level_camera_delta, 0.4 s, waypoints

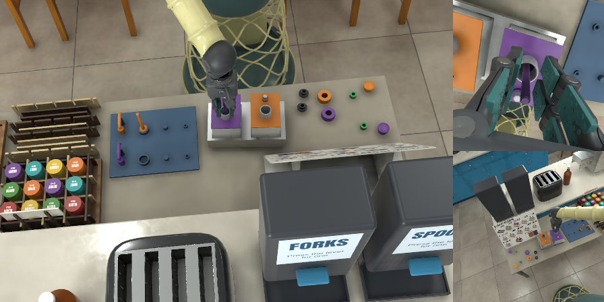R -76 1304 808, 0 100 -1, -100 0 0, 24. Camera 2289, -5 89 45, 100 5 0

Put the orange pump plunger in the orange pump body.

R467452501500500500500
